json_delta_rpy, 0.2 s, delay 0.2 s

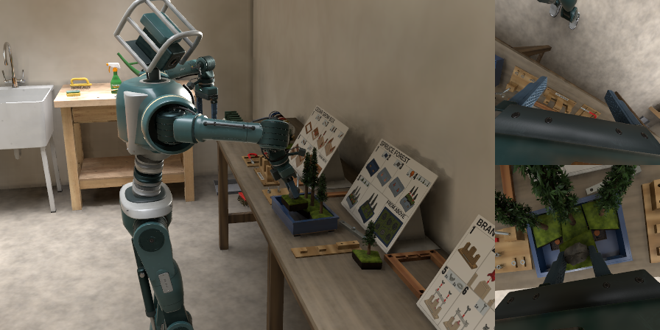R 490 -112 125, 40 0 -91, 0 -100 0, 42. L 269 329 314, 0 0 -100, -29 96 0, 110. Base. Camera -167 -1829 877, 26 91 -34, 96 -27 0

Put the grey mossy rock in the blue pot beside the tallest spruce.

{"right": {"position": {"x": 0.1, "y": 0.1, "z": -11.9}, "rotation": {"roll": 0.1, "pitch": -0.1, "yaw": 0.2}, "grip": 0.29}}
